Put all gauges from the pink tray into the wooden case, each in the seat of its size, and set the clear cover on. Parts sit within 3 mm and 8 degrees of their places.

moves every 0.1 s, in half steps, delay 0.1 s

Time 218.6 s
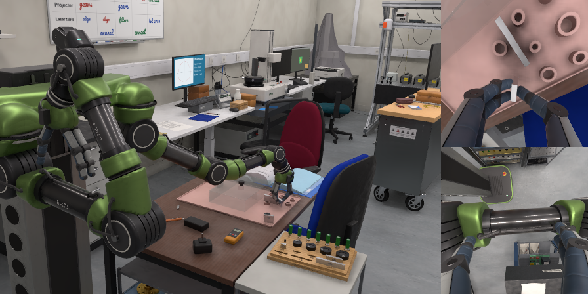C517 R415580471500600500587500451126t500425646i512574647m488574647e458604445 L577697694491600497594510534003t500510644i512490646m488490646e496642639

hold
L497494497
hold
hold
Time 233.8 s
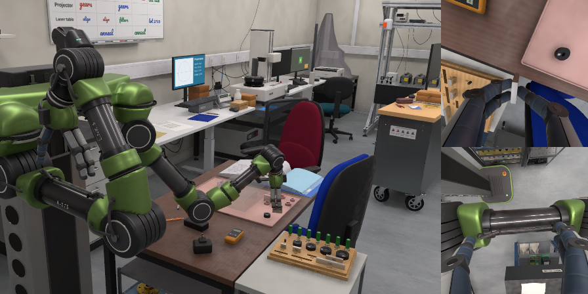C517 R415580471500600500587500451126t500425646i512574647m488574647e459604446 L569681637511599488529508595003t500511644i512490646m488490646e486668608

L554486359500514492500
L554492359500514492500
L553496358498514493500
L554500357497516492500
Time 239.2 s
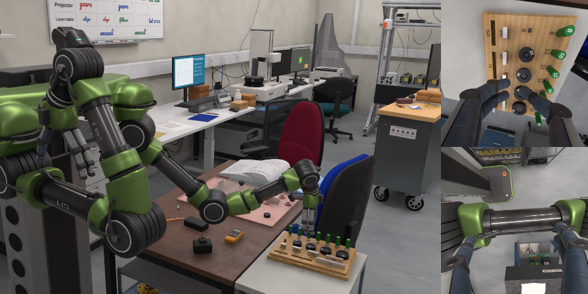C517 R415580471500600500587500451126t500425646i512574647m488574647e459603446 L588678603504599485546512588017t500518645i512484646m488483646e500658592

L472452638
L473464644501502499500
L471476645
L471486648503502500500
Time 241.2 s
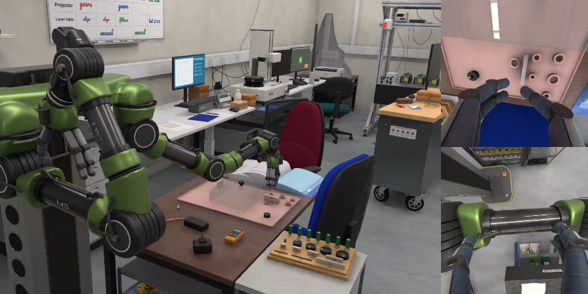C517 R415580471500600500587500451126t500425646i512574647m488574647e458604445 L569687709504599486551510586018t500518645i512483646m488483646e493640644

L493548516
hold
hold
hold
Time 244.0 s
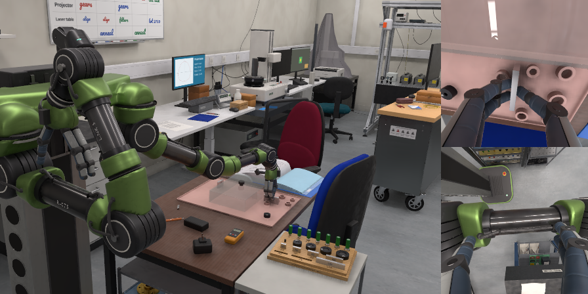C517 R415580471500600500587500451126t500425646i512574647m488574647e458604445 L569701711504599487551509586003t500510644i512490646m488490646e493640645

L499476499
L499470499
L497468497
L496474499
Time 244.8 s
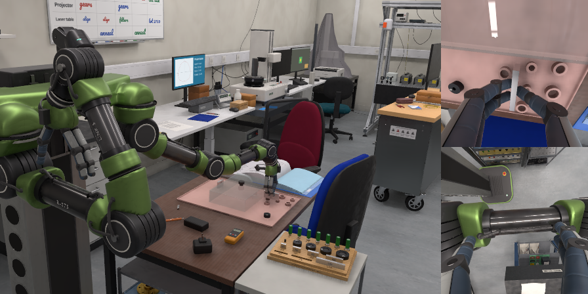C517 R415580471500600500587500451126t500425646i512574647m488574647e458604445 L569696711504599487551509586003t500510644i512490646m488490646e493640645

L498474493
L499450480
L501430452
L503422421500500497500
L507428389
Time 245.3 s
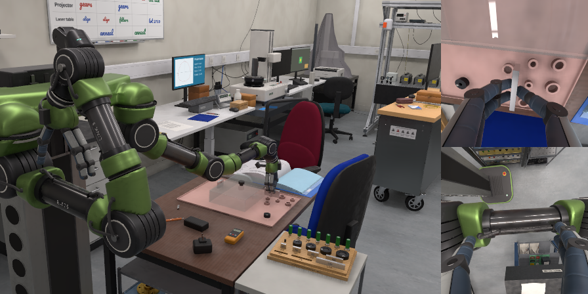C517 R415580472500600500587500451126t500425646i512574647m488574647e458604445 L569688705505599487551509586003t500510644i512490646m488490646e492644642

L508442368497498497500
L509460355497498497500
L507474348
L507484345497498497500
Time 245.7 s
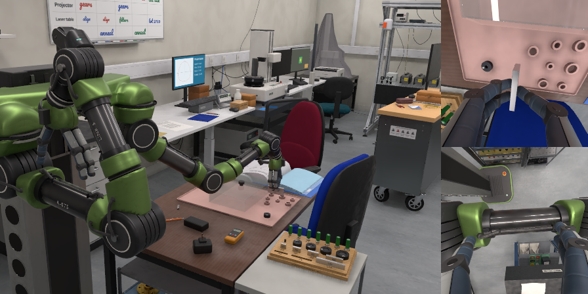C517 R415580471500600500587500451126t500425646i512574647m488574647e458604445 L571681687507599487550508586003t500510644i512490646m488490646e491654631

L509490344
L509494344497496497500t500478488i500520490m500519491
L511496344
L511498344500498497500
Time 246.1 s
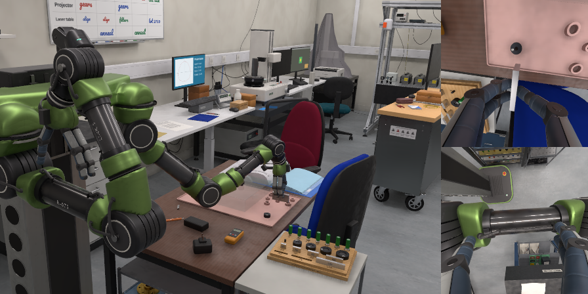C517 R415580471500600500587500451126t500425646i512574647m488574647e459604445 L573679663508599486549508587003t500510644i512490646m488490646e490661619

L510498345500498497500
L510498345498498496500
L509496344
L509496344497498497500
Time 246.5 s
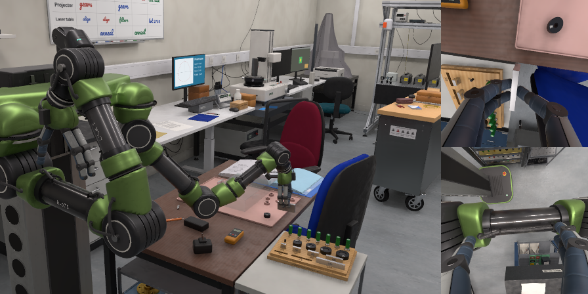C517 R415580471500600500587500451126t500425646i512574647m488574647e459603446 L576680635511598486548507588003t500510644i512490646m488490646e489666607

L509496347
L509498347500496497500
L509502347
L509508347498498496500
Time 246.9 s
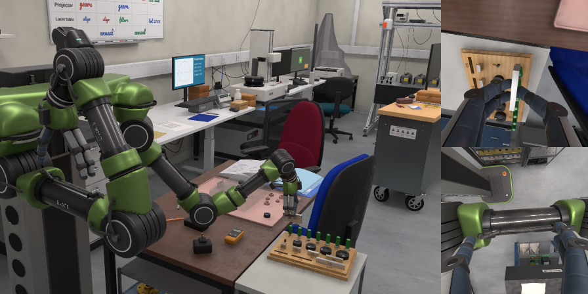C517 R415580471500600500587500451126t500425646i512574647m488574647e459603446 L578680611512598486547506588003t500510644i512490646m488490646e489668596

L509520350498498496500
L509536361
L507550378500498497500
L504558411
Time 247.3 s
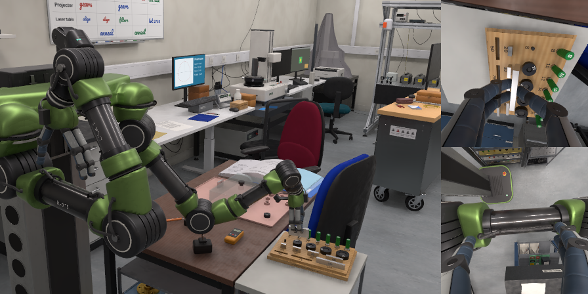C517 R415580471500600500587500451126t500425646i512574647m488574647e459603446 L580685589514598486546506589003t500510644i512490646m488490646e487669587

L501558443
L499542472499500499500
hold
hold
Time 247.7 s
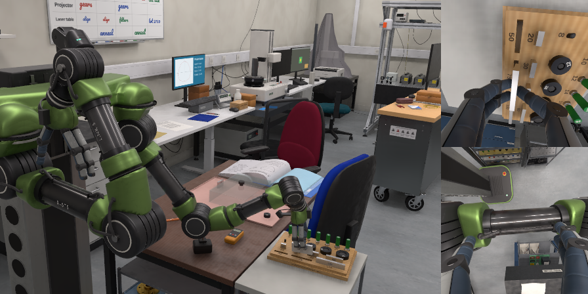C517 R415580471500600500587500451126t500425646i512574647m488574647e459603446 L580692582514598486545506589003t500510644i512490646m488490646e485671584

hold
hold
hold
L499502501
L499508501
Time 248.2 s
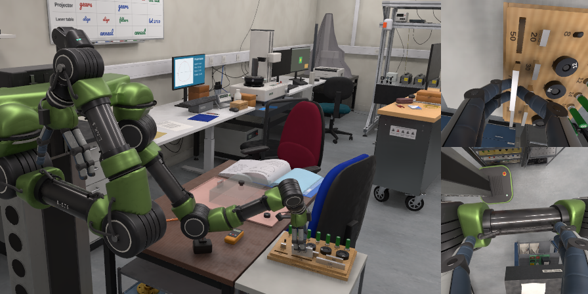C517 R415580471500600500587500451126t500425646i512574647m488574647e459603446 L580693582515598486545506589003t500510644i512490646m488490646e485671584

L499510501
L499510499
L497506497
L496502496
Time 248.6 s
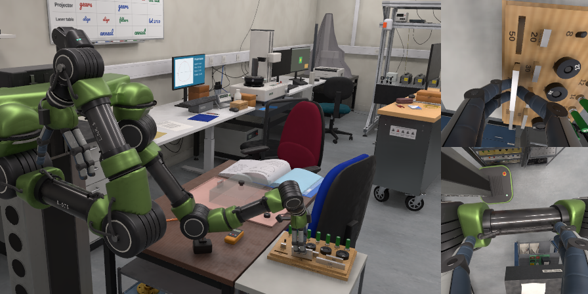C517 R415580471500600500587500451126t500425646i512574647m488574647e459603446 L580695582515598486545506589003t500510644i512490646m488490646e484671584

L494502500494500503500
L493504504490500505500
L495504506493500510500
L499506504499500513500
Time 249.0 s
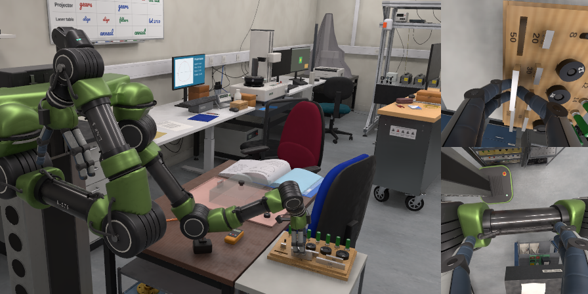C517 R415580471500600500587500451126t500425646i512574647m488574647e459603446 L580696582513598483545510589003t500510644i512490646m488490646e485671585

L503508500503500514500
L504512498506500514500t500479489
L501512499
L501510499503500506500
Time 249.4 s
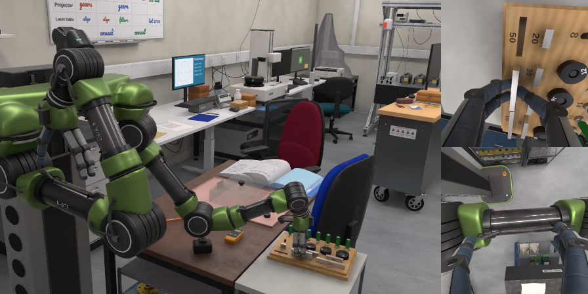C517 R415580471500600500587500451126t500425646i512574647m488574647e459603446 L581698582505599485545511589003t500510644i512490646m488490646e488668584

L500506500
hold
hold
L497498500
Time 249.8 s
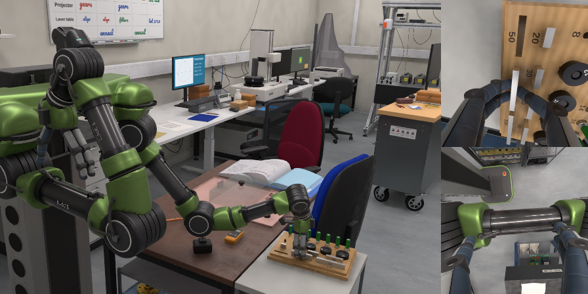C517 R415580471500600500587500451126t500425646i512574647m488574647e459603446 L581700582504599485544511589003t500510644i512490646m488490646e488668584

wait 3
Lt500484492i500516492m500515493
Lt500494498i500506498m500505498
Lt500501500i500499500m500499500
Lt500502500i500498500m500498500
Lt500502500i500498500m500498500
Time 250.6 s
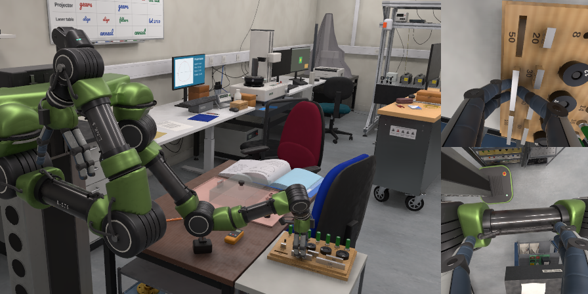C517 R415580471500600500587500451126t500425646i512574647m488574647e459603446 L581699582504599485544511589006t500512645i512488647m488488646e488668584

hold
Lt500501500
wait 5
L499496501
L499476504
L502452513500496500500i500499500
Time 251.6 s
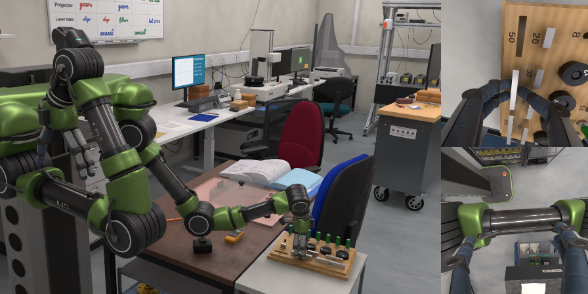C517 R415580471500600500587500451126t500425646i512574647m488574647e459603446 L581699582504599485544511589009t500513645i512487647m488487646e489668584

L509432541500490500500t500501500m500499500
L515424574500482500500i500499500
L519434608500474500500t500501500i500499500
L520448631500470497500t500503501i500497500m500497501
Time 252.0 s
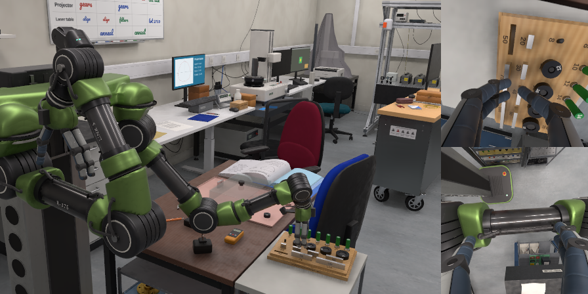C517 R415580471500600500587500451126t500425646i512574647m488574647e459603446 L583687594506599486535511593012t500515645i512486647m488486646e493664587

L516466644500468497500t500503501m500497500
L511478650500466497500
L507488651500466497500t500502500m500499500
L500492653500466497500
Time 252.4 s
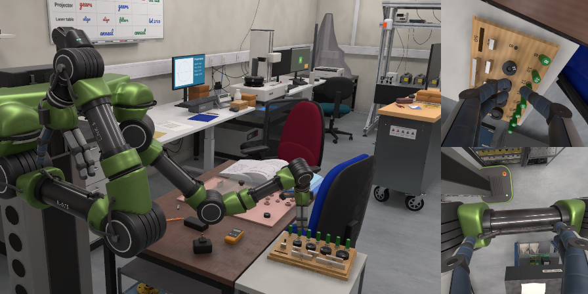C517 R415580471500600500587500451126t500425646i512574647m488574647e459603446 L586684614509599486520511597017t500517646i512484647m488483646e497661597

L493494652501466496500
L487494652503466497500
L480494651503466497500
L474494651501466499500
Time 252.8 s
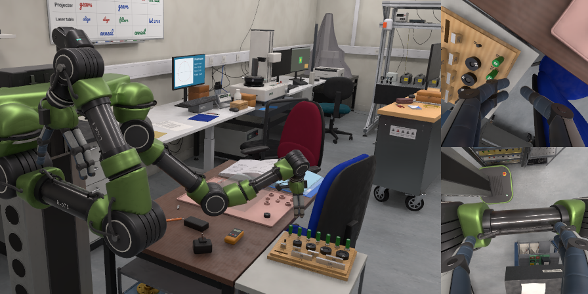C517 R415580471500600500587500451126t500425646i512574647m488574647e459603446 L584684638513599489502511599018t500518645i512483647m488483647e498658607

L469494651503466497500
L463494649503466497500
L456494647503468497500
L451492646503468497500
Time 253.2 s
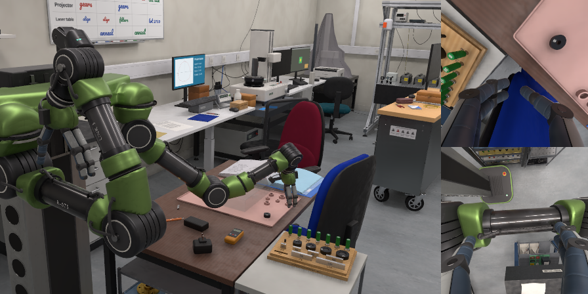C517 R415580471500600500587500451126t500425646i512574647m488574647e459603445 L579683662516598492484510598018t500518645i512483647m488483647e498655618

L444492642501468499500
L440492641501468499500
L434492638503468497500
L428494636503468497500
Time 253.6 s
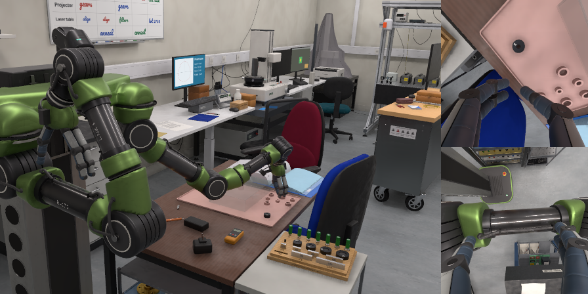C517 R415580471500600500587500451126t500425646i512574647m488574647e459604445 L569682687518598496466510593018t500518645i512483647m488483647e495651628

L423492633503468497500
L417492630503468497500
L413492626501470499500
L410494624501470499500
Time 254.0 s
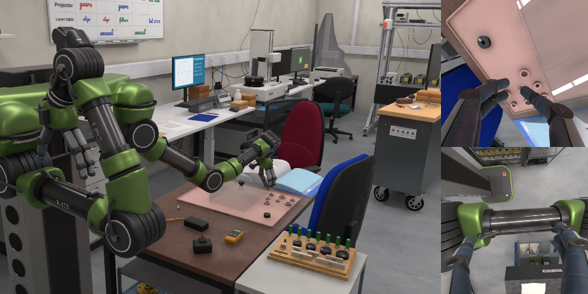C517 R415580471500600500587500451126t500425646i512574647m488574647e458604445 L557682708520598500450510586018t500518645i512483647m488483647e491649638

L405492619503470497500
L399492617503468497500
L395492613503468497500
L391490609501470499500
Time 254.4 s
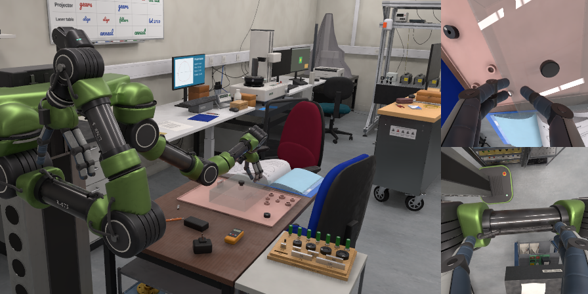C517 R415580471500600500587500451126t500425646i512574647m488574647e458604445 L544681724521598504438510578018t500518645i512483647m488483647e485646647

L388494606503470500500
L383500602503470500500
L380510596503470500500
L380520591504470498500
